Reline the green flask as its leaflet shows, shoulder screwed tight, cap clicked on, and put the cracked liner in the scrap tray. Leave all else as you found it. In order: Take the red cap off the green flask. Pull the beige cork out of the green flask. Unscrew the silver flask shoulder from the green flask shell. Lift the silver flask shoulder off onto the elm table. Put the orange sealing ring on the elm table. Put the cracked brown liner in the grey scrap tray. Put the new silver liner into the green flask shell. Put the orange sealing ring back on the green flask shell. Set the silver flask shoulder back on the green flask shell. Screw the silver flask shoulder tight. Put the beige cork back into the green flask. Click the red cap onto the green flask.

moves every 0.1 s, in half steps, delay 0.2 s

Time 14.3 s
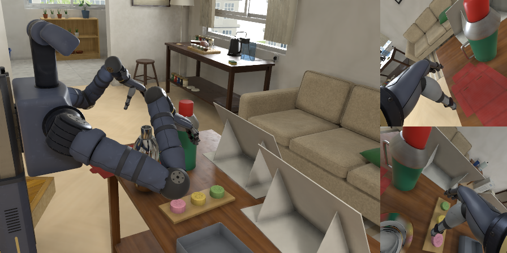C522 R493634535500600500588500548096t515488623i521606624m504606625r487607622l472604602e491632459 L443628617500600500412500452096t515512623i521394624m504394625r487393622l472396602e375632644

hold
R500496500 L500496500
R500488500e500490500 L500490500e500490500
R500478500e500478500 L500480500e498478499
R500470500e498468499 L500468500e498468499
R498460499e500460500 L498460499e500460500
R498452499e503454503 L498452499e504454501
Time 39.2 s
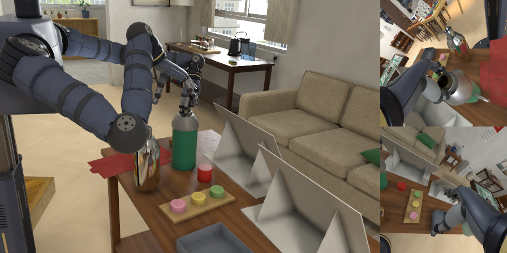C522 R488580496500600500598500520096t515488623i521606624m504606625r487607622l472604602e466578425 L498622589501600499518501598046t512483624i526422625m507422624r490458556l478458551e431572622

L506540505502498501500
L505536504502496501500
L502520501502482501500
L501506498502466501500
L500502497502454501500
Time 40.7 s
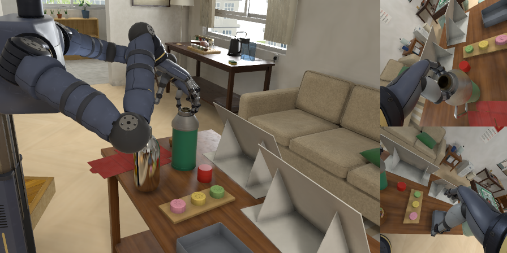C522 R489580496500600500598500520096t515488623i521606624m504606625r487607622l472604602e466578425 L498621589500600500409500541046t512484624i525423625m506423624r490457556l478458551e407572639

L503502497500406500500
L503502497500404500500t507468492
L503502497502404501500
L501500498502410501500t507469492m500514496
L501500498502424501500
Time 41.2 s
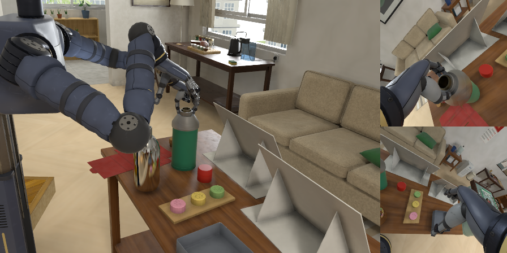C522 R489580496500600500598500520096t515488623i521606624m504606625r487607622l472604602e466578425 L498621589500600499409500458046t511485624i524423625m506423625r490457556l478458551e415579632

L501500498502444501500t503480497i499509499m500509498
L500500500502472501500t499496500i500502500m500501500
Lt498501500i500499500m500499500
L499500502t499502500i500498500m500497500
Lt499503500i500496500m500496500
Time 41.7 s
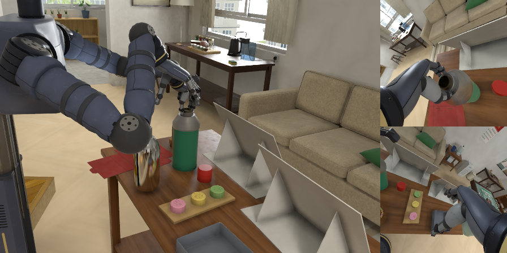C522 R490581496500600500598500520096t515488623i521606624m504606625r487607622l472604602e466578425 L499621588500600500447500415047t514485624i525422625m506423625r490457556l478458551e426584621

Lt500506499i500494500m500494500r500501501l500501501
Lt501513499i499487500m500487500r500500503l500501504
Lt502511500m500488500r500501504l500501503
Lr500503504l501501505
Lt501501501r500503504l501501504
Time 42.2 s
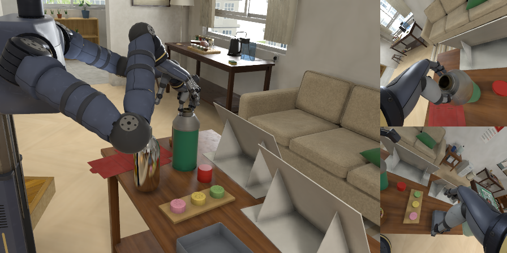C522 R490581496500600500598500520096t515488623i521606624m504606625r487607622l472604602e466578425 L499621588499600500448500415064t513494624i525414626m506415625r490458557l478459552e426584621

L500500500500510500500r500502504l501501504
L500500500500534500500r500500502
L500500500500562500500r500500502e462480547
L499500502500588500500l500500501
L496500502498604499500r500500502
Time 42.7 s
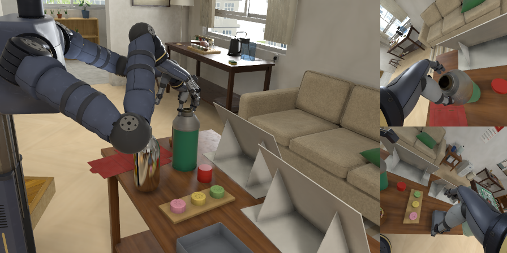C522 R490581496500600500598500520096t515488623i521606624m504606625r487607622l472604602e466578425 L499621588499600500438500421078t514500625i524407625m506407625r490461564l479461559e424584623

L497500500498608499500r500499501
L500498500498606499500r500499501e452460543
L501498498498598499500e472442536
L500500500497590500500e491434526
L500498503497584500500
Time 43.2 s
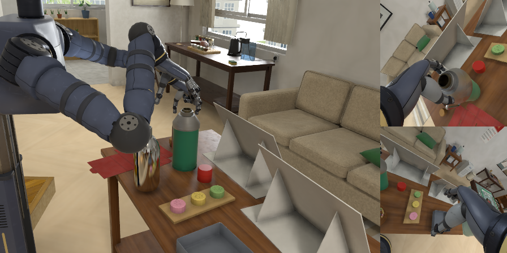C522 R489580496500600500598500520096t515488623i521606624m504606625r487607622l472604602e466578425 L498621588499600501400499502078t514500625i524407625m506407625r490460566l478461560e410575637

L502496504498578499500
L500498500498578499500
L501498498498582499500
L501500498498588499500e550508469
L501500498500596500500
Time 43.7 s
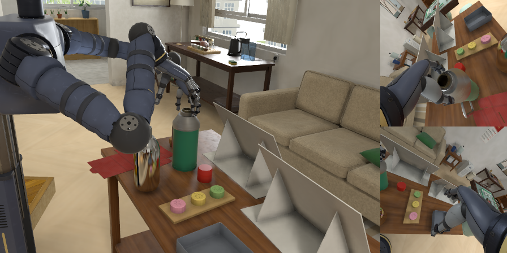C522 R490581496500600500598500520096t515488623i521606624m504606625r487607622l472604602e466578425 L498621589500600501431499572078t514500625i524407625m506407625r490460566l478461560e411567639

L501500498500604500500
L501500498500608500500
L500500500502608501500e588478420
L498500499502598501500
L498498499502580501500
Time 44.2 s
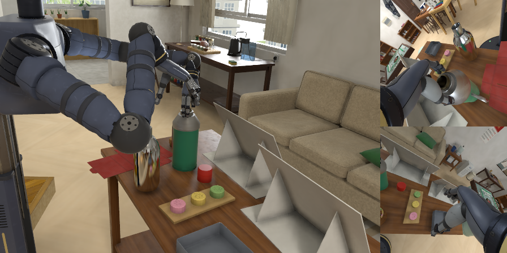C522 R490581496500600500598500520096t515488623i521606624m504606625r487607622l472604602e466578425 L498621589501600499515500599078t514500625i524407625m506407625r490460566l478461560e429569626

L497500500502552501500
L499500502503522500500
hold
hold
Lt501501500i500501500m500501500
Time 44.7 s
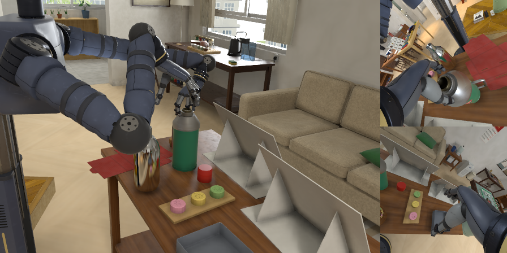C522 R490581496500600500598500520096t515488623i521606624m504606625r487607622l472604602e466578425 L498621588500600499569501572078t514500625i524407625m506407625r490460566l478461560e442565612

L504500498t501493500i500509500m500509500
L505500497t500490500i500512500m500512500
Lt500490500i500512500m500512500
Lt500491499i500512500m500512500
Lt500491500i500505500m500505500
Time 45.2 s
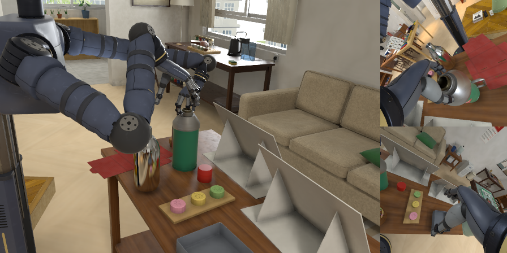C522 R490581496500600500598500520096t515488623i521606624m504606625r487607622l472604602e466578425 L499621588500600500569500572064t515494625i524415625m506415625r490460566l478461560e442565611

L500500500500496500500t500490500i500499500m500499500
L500500500500474500500t500494499i499504499m500504499
L500502500500446500500t502479496i499514497m500514496r500500497l501500498e467504548
L500504500500418500500t504465490i498523495m499522493
L499502502500400500500t504460488i498523495m499522493r500500497l501500497
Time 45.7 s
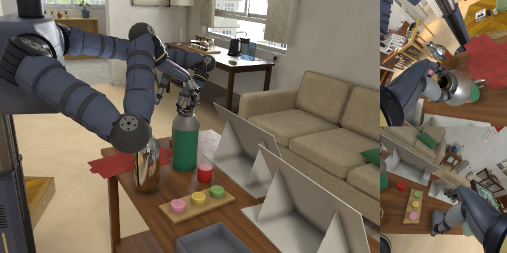C522 R490581496500600500598500520096t515488623i521606624m504606625r487607622l472604602e466578425 L499621588500600500563500578050t515486625i524421626m506420625r490460566l478461560e441565612

L499502504500392500500t504459487i497524495m499523493r500500497l501500497e413510583
L499504504498392499500
L499504504498398499500r500500497l500500498
L497504503500404500500t504460488i498522495m500521494r500500497l500500498
L499506502500412500500t504464489i498521495m501520494l500500498e453478533
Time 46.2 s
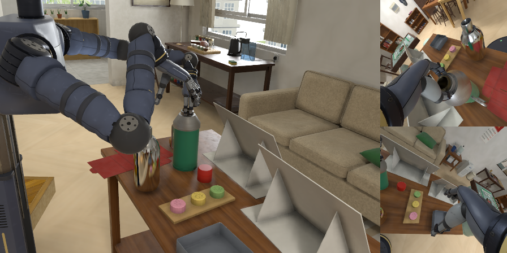C522 R490581496500600500598500520096t515488623i521606624m504606625r487607622l472604602e466578425 L499621588500600501479499598046t515485624i524424625m505423625r490460561l479461556e422567632

L499506502500420500500t504467491i498519496m501519495r500499497l500499498
L497506500500424500500t504471493i497516497m500517496l500499498e475498513
L496506499500424500500t504473494i497515497m499516496
L496506499502422501500t504474495m499515496r500499499l500499499
L497504500502422501500i498515497
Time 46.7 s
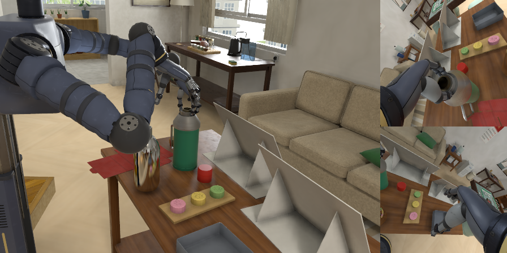C522 R490581496500600500598500520096t515488623i521606624m504606625r487607622l472604602e466578425 L499621588500600500415500552047t514485624i525424625m506423625r490459557l479460552e410564640

L498504499502412501500t504473494r499498499l500499499
L498504499502402501500t504469492i498517496m500516495
L503502497501394498500t505465491i498518496m500517495e559526456
L503500497503392500500t505462489i498519495m500519494
L501500496502406501500t505461489i498520495
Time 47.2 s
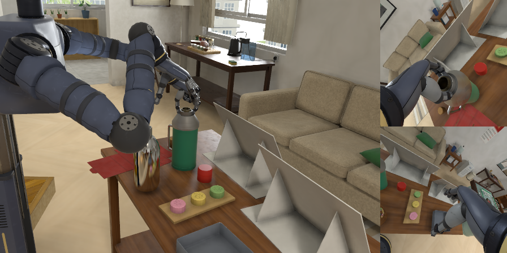C522 R489581496500600500598500520096t515488623i521606624m504606625r487607622l472604602e466578425 L499621588500600500401499485047t515486624i524425625m505423625r490458556l478459551e414569637

L501500496502424501500t504467491i498517496m500516495e553518448
L498500499502454501500t501486498i499507499m500507498
L500500500502482501500t500501500i500499500m500499500
Lt499501500i500498500m500498500
Lt499502500i500497500m500496500
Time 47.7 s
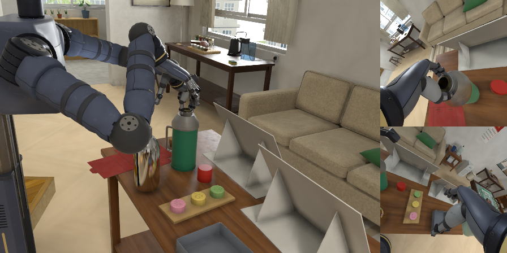C522 R490581496500600500598500520096t515488623i521606624m504606625r487607622l472604602e466578425 L499621588500600499446500416047t515487624i523425625m505424625r490457556l478458551e428574625

Lt500502500i500496500m500496500
Lt500507500i500490500m500490500r500500503l500501503
Lt500513499i500485500m501487500r500501504
Lt500509500r500502507l501502506
Lt500504500
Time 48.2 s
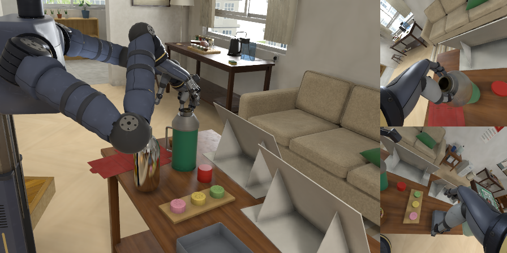C522 R490581496500600500598500520096t515488623i521606624m504606625r487607622l472604602e466578425 L499621588500600500448500415059t515492624i524419625m505418625r490458557l478459551e429574624

Lt500499500r500500503l500500503
L500500500500522500500r500500502l500500502
L500500500500550500500r500500502
L499500502500576500500e451478550
L499500502500596500500r500500502l501500501
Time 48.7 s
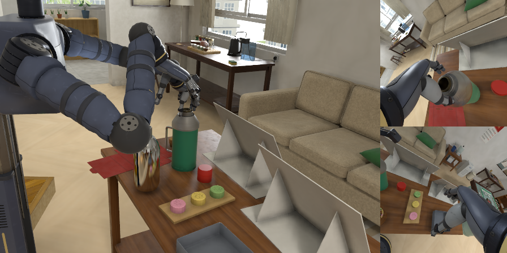C522 R490581496500600500598500520096t515488623i521606624m504606625r487607622l472604602e466578425 L499621588500600500442500418078t515500624i524407625m506407625r490459564l478460558e427573625

L499498502500606500500
L497498500498608499500e440468546
L498498499498598499500e460454534
L500498500498582499500e482446521
L502498501497574500500e495450512
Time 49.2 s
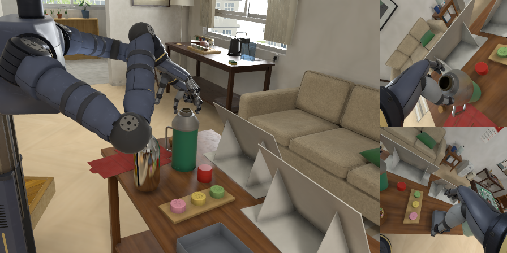C522 R490580496500600500598500520096t515488623i521606624m504606625r487607622l472604602e466578425 L499621588499600501400499492078t515500624i523407625m506407625r490459566l479461559e413567638

L502498504497572500500
L502498501498570499500
L502500501498570499500
L500500500500574500500e528512482
L500500500500580500500
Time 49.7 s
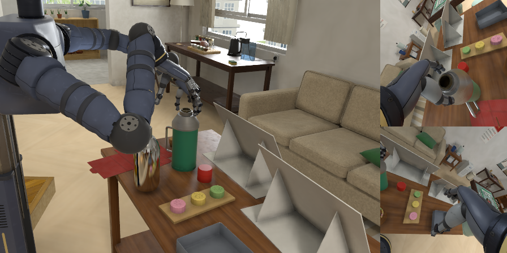C522 R490581496500600500598500520096t515488623i521606624m504606625r487607622l472604602e466578425 L499621588500600501420499560078t515500624i523407625m506407625r490459566l479461559e412558640

L501500498500586500500e551512465
L501500498500596500500
L501498498500604500500
L501500498500608500500
L501500498500604500500e583492413
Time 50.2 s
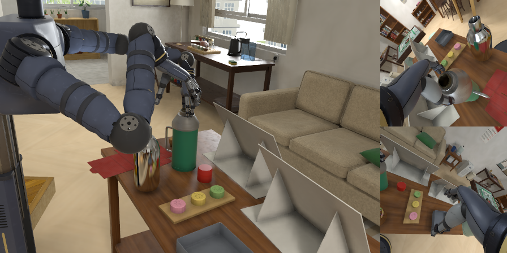C522 R490581496500600500598500520096t515488623i521606624m504606625r487607622l472604602e466578425 L499621588501600501485499599078t515500624i523407625m506407625r490459566l479461559e424562632

L500498500502588501500
L499498502503568500500
L499500502503538500500
hold
hold
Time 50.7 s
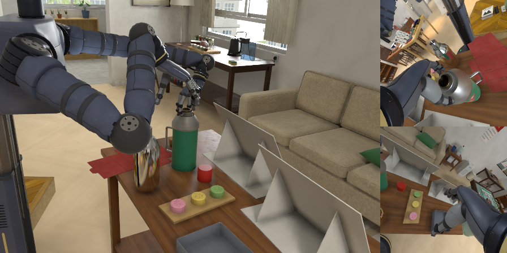C522 R490581496500600500598500520096t515488623i521606624m504606625r487607622l472604602e466578425 L499620588501600498565501576078t515500624i523407625m506407625r490459566l479461559e442561613

L499500502502500501500
hold
hold
L498500493t500493500i500505500m500505500
L495500490t500487500i500512500m500512500
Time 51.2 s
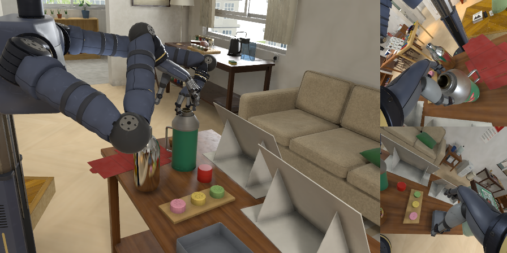C522 R490581496500600500598500520096t515488623i521606624m504606625r487607622l472604602e466578425 L499621588500600499569500572078t515500624i523407625m506407625r490459566l479461559e443561611

L497500495t500487500i500512500m500512500
Lt500488500i500512500m500512500
Lt500499500i500503500m500504500
L498500499500496500500t501492500i500502500m500502500r500500499l500500499
L498500499500472500500t502475496i499509499m500508498r500500497l500500498
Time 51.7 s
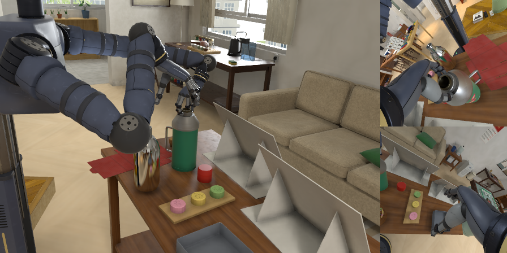C522 R490581496500600500598500520096t515488623i521606624m504606625r487607622l472604602e466578425 L498621587500600500569500572052t515487624i523420625m506420625r490459566l479461559e443561611

L500502500500446500500t503460489i498517497m500516495l501500497e464500548
L500502500500420500500t504461488i498519496m500517494r500500497
L498502499500400500500t504458486i498524494m499522493r500500497l501499498
L500502500498392499500l500500498
L500504500498392499500i498524495m500521494r500500497l500500498e416492573
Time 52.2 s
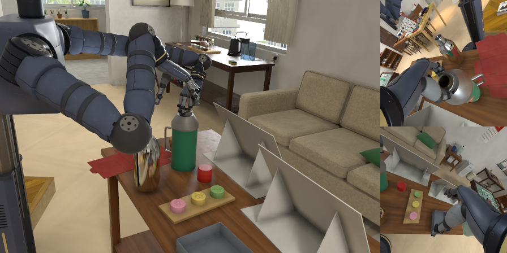C522 R490581496500600500598500520096t515488623i521606624m504606625r487607622l472604602e466578425 L498621587500600501538500593047t515483624i524421625m506422625r490459563l479461557e436562620

L501504498498402499500t504458486i498522496m500519495l500500498
L500504497498412499500t504460487i498520496m500517495r500499497l500499498e446474541
L500506497500418500500t504464490i497518497m500516496l500499498
L501506498500428500500t504467491i498516497m500514496r500499497l500499498
L501506498500434500500t505468492i498515497m500513496r500499498e485472511
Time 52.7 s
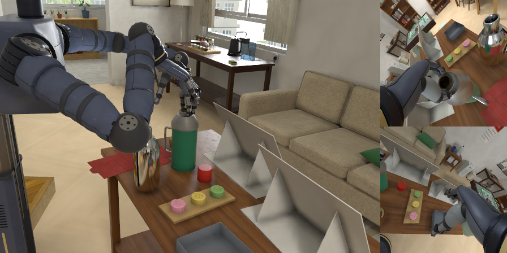C522 R489580496500600500598500520096t515488623i521606624m504606625r487607622l472604602e466578425 L498621587500600500454499589046t514485625i525423625m506424625r490460560l479460554e416559638

L500506497500436500500t505469492l500499499
L501506496501436498500t505470493m500512497r500499499e503482500
L503506497501434498500r500499499
L503506497500430500500t505465490i498516497m500514496
L501504498502418501500t505464490i498517497
